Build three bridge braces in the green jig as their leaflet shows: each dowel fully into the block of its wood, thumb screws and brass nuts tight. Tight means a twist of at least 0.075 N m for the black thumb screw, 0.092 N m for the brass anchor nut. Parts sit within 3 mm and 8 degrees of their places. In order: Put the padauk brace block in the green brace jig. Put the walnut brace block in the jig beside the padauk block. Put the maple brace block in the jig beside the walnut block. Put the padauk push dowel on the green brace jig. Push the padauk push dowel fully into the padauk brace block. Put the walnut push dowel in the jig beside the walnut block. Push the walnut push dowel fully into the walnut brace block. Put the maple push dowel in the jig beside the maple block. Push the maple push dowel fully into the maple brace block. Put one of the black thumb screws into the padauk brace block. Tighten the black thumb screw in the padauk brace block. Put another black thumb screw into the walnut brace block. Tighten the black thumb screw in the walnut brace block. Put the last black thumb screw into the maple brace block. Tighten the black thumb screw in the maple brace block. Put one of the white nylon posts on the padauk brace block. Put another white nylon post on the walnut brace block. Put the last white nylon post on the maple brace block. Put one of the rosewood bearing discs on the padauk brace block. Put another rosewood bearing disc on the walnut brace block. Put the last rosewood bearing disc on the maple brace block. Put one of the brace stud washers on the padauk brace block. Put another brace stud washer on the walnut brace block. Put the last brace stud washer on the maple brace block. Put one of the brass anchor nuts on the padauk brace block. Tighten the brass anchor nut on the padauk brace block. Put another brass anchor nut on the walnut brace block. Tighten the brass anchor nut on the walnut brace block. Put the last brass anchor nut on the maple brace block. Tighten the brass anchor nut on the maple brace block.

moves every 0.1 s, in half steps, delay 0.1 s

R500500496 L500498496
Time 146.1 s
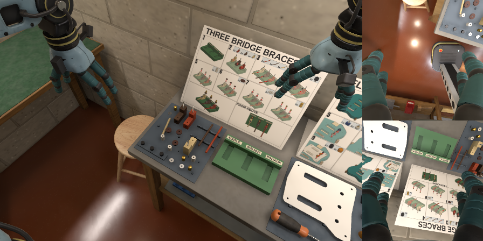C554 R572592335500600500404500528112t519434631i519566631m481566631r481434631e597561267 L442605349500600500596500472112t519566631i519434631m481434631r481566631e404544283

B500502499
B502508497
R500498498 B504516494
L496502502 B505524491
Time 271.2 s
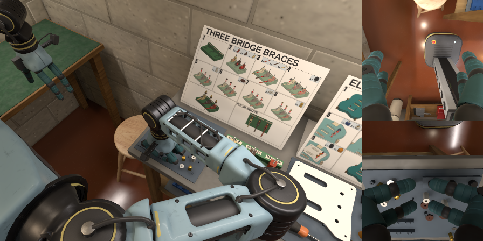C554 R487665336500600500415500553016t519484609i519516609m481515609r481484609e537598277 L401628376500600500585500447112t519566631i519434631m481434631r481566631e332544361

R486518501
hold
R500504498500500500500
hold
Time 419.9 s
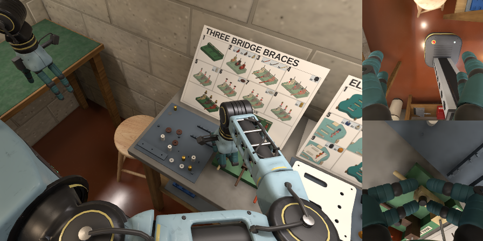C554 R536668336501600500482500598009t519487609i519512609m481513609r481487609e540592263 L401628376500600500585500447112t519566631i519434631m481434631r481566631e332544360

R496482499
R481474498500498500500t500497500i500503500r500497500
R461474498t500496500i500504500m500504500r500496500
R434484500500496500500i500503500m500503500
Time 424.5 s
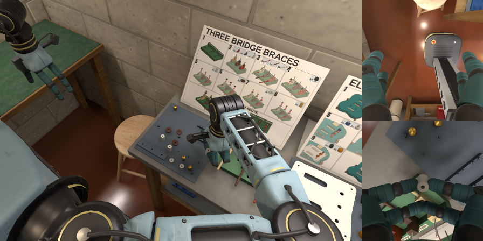C554 R530660335500600500478500598008t519488609i519513609m481506608r481494608e540590260 L401628376500600500585500447112t519566631i519434631m481434631r481566631e332545360

R638446476
R640452476500502498500
R640462476
R638470476
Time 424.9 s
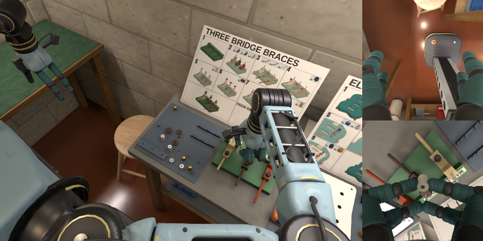C554 R553650331499600500479499598008t519488609i519513609m481506608r481494608e540587256 L401628376500600500585500447112t519566631i519434631m481434631r481566631e331545360

R622482480
R602494482
R571506487
R541514491
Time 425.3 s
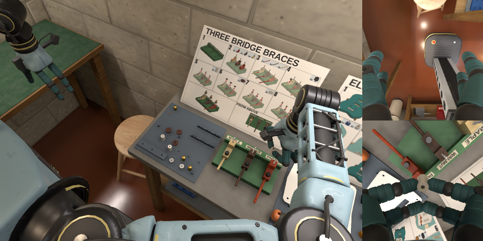C554 R574647328499600500479499598008t519488609i519513609m481506608r481494608e540586259 L401628376500600500585500447112t519566631i519434631m481434631r481566631e331545360

R520512496
hold
R502502500500502498500
hold
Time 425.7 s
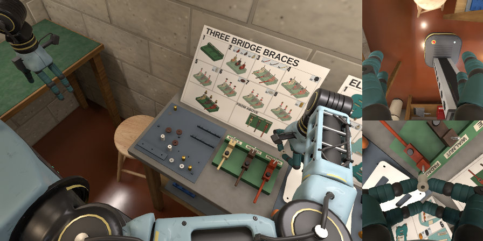C554 R580649327500600500479500598008t519488609i519513609m481506608r481494608e540587261 L401628376500600500585500447112t519566631i519434631m481434631r481566631e331545360

R498500498
hold
R498502498
R498506500
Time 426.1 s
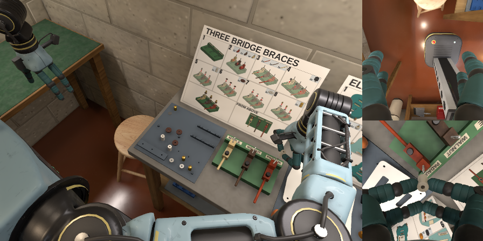C554 R580649327500600500480500598008t519488609i519513609m481506608r481494608e540587261 L401628376500600500585500447112t519566631i519434631m481434631r481566631e331545360

R498510500
R498512500
R498512500
R498512498
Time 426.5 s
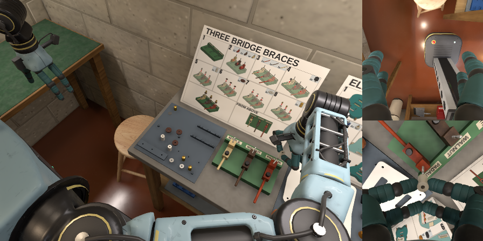C554 R580651327500600500480500598008t519488609i519513609m481506608r481494608e540588262 L401628376500600500585500447112t519566631i519434631m481434631r481566631e331545360

R496510499
R496512499
R498512500
R498514500
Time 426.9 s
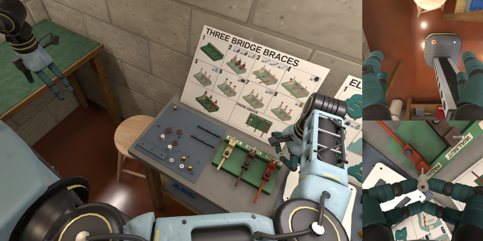C554 R579653327500600500480500598008t519488609i519513609m481506608r481494608e540588262 L401628376500600500585500447112t519566631i519434631m481434631r481566631e331545360

R498514498
R498512498
R498512498
R498512498
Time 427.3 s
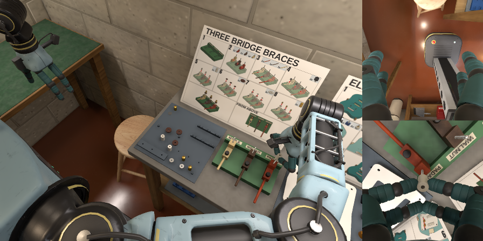C554 R580655327500600500480500598008t519488609i519513609m481506608r481494608e540589262 L401628376500600500585500447112t519566631i519434631m481434631r481566631e331545360

R498514498
R500514498
R500514498
R498514498e499498504
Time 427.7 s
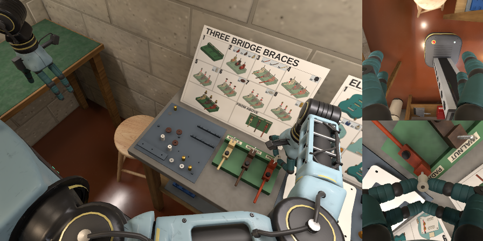C554 R580658327500600500480500598008t519488609i519513609m481506608r481494608e540590262 L401628376500600500585500447112t519566631i519434631m481434631r481566631e331545360

R498514498
R498512498
R498512500502498500500
R498514498
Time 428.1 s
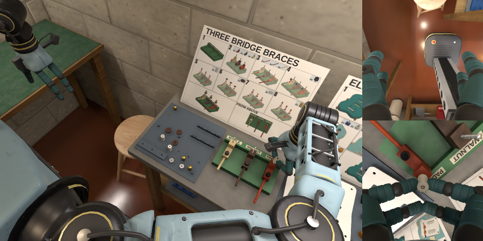C554 R580660327500600500480500598008t519488609i519513609m481506608r481494608e540590263 L401628376500600500585500447112t519566631i519434631m481434631r481566631e332545360

R498514498
R498514498
R498510498
R498506498
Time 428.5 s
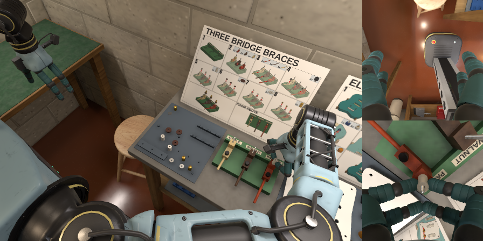C554 R580663327500600501479499598008t519488609i519513609m481506608r481494608e540591263 L401628376500600500585500447112t519566631i519434631m481434631r481566631e332545360

hold
R498498498
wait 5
Ri500496499
Rt500501499i500498499m500499499r500501499
Rt500499500i500501500m500501500r500499500
Rt500497500i500503500m500503500r500497500
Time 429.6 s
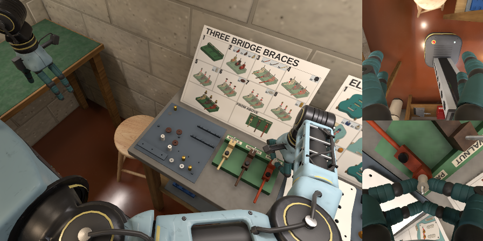C554 R579663327500600501479499598009t519488608i519513609m481506608r481493608e540591263 L401628376500600500585500447112t519566631i519434631m481434631r481566631e332545360

Rt500495500i500505500m500505500r500495500
Rt500493500i500507500m500510500r500490500
Rt500496500i500504500m500509501r500491501
Ri500501500
hold
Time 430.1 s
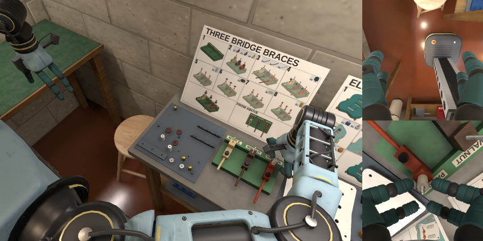C554 R580663327500600501479499598022t519481609i519519609m481515608r481485608e540591263 L401628376500600500585500447112t519566631i519434631m481434631r481566631e332545360

R498492498
R498480498498500500500
R490462502498498500500
R477446505498494498500m500501500
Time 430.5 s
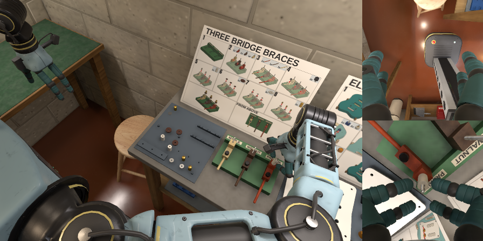C554 R579661327500600500479500598021t519481609i519518609m481518609r481482609e540591263 L401628376500600500585500447112t519566631i519434631m481434631r481566631e332545360

R442444515500484498500
R403454525500474500500
R370470534500466500500
R353486538498460502500
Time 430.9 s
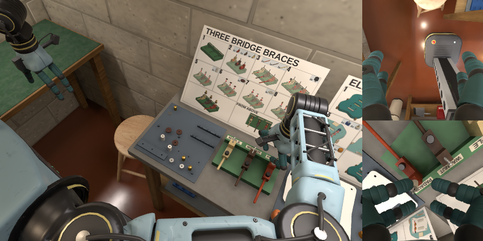C554 R569653330501600500470500595021t519481609i519518609m481518609r481482609e540588260 L401628376500600500585500447112t519566631i519434631m481434631r481566631e332545360

R343498540498458502500e501494512
R341504541498456502500
R341510541500456502500
R341516541500456502500
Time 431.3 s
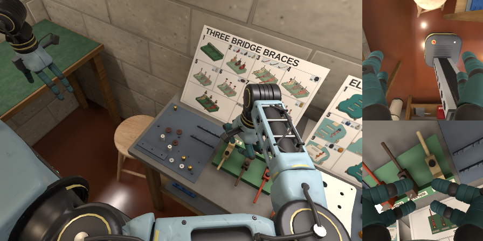C554 R545653337502600500449501586021t519481609i519518609m481518609r481482609e540588261 L401628376500600500585500447112t519566631i519434631m481434631r481566631e332545360

R341522539500458502500
R341528539500458502500
R344534536500458502500e483512583
R348542535500460502500
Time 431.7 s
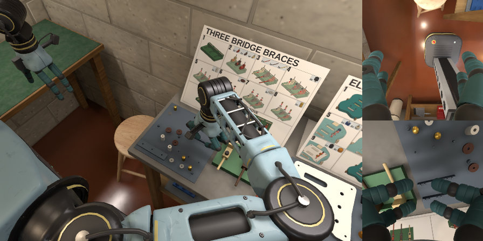C554 R519657344502600500430501571021t519481609i519518609m481518609r481482609e539589270 L401628376500600500585500447112t519566631i519434631m481434631r481566631e332545360

R369548530500464502500
R394556523501472504500
R430554515500482502500
R460546507500490502500
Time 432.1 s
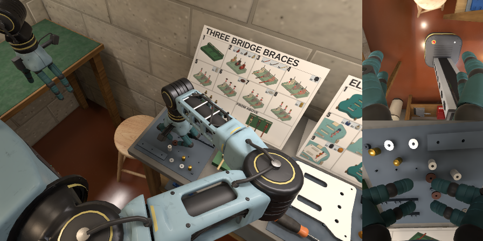C554 R499665349501600500417501556021t519481609i519518609m481518609r481482609e536593283 L401628377500600500585500447112t519566631i519434631m481434631r481566631e332545360

R484530499
hold
hold
hold
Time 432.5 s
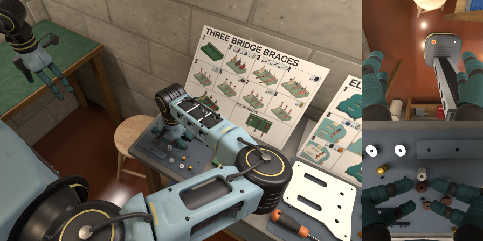C554 R496670350501600499416501554021t519481609i519518609m481518609r481482609e534596287 L401628376500600500585500447112t519566631i519434631m481434631r481566631e332545360

hold
R500510498
R500518498502498502500
R500528498
R502530498
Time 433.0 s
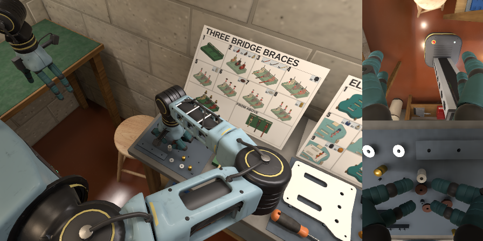C554 R495672350500600500415500553021t519481609i519518609m481518609r481482609e534596287 L401628376500600500585500447112t519566631i519434631m481434631r481566631e332545360

R500526498
R500518498
R500510498
hold
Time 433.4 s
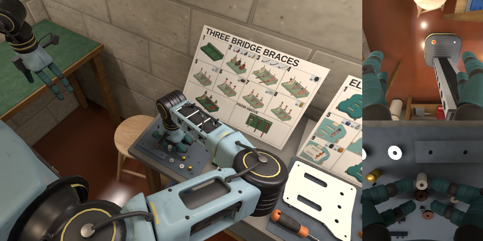C554 R496676350500600500415500553021t519481609i519518609m481518609r481482609e533598287 L401628376500600500585500447112t519566631i519434631m481434631r481566631e332545360

hold
Rt500504500i500495500m500495500r500505500
hold
Rt500504500i500495500
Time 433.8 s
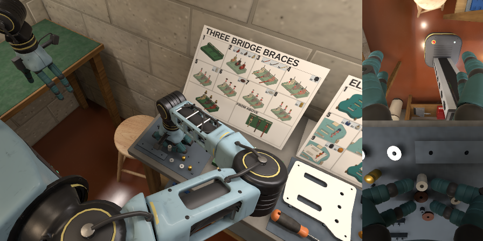C554 R496676350500600501415500553017t519483609i519516609m481517609r481484609e533599287 L401628376500600500585500447112t519566631i519434631m481434631r481566631e332545360

Rt500504500i500495500m500495500r500505500
Rt500504500i500495500m500495500r500505500
Rt500499500i500501500
Rm500495500r500505500
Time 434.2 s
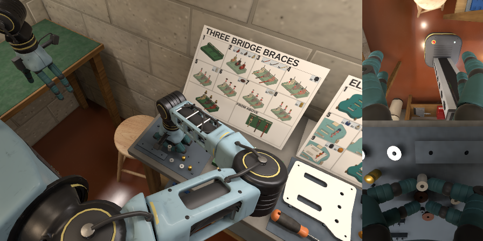C554 R496676350500600501415500553009t519487609i519512610m481511609r481490609e533599287 L401628376500600500585500447112t519566631i519434631m481434631r481566631e332545360

Rt500499500i500501499m500495500r500505500
Rm500495500
Ri500498499m500500499r500500499
Rt500503498i500495497m500497497r500503497
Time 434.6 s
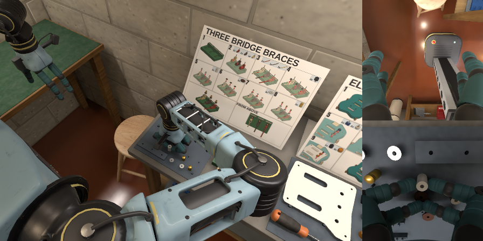C554 R496676350500600501415500553012t519485609i519514609m481507609r481494609e533599287 L401628376500600500585500447112t519566631i519434631m481434631r481566631e332545360

Rt500504498i500494497m500496496r500504496
Rr500504497
hold
hold
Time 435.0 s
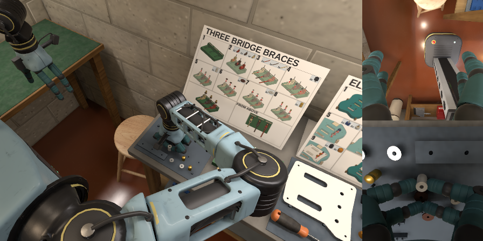C554 R496676350500600501415500553008t519487608i519511608m481506608r481494608e533599287 L401628376500600500585500447112t519566631i519434631m481434631r481566631e332545360

R500494498498502500500
R500488498
R502474498
R509458496
R536434494500496500500
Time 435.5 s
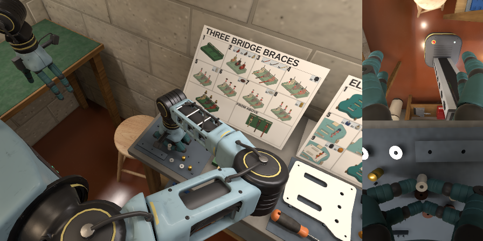C554 R496674350500600500416500554008t519487608i519511608m481506608r481494608e533598287 L401628376500600500585500447112t519566631i519434631m481434631r481566631e332545360

R565416490500492500500
R597412485500490500500e526454441
R621418480500488500500e523456438
R635428479500486500500
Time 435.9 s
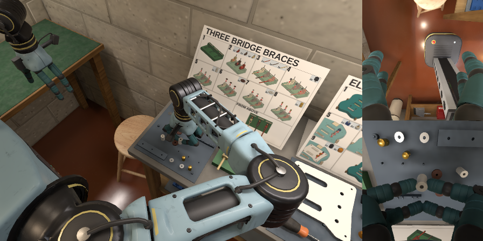C554 R507661349500600500413500550008t519487608i519511608m481506608r481494608e537593281 L401628376500600500585500447112t519566631i519434631m481434631r481566631e332545360

R644436477500484500500
R648446476500484498500
R650454476500484498500
R650462476500484498500
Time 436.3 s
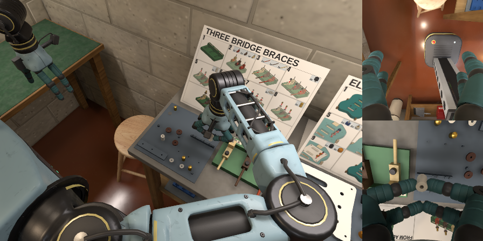C554 R530651345499600500409499542008t519487608i519511608m481506608r481494608e540588270 L401628376500600500585500447112t519566631i519434631m481434631r481566631e331545360

R646472477500484498500e503488485
R630484478500486498500
R610496480500488498500
R577508485
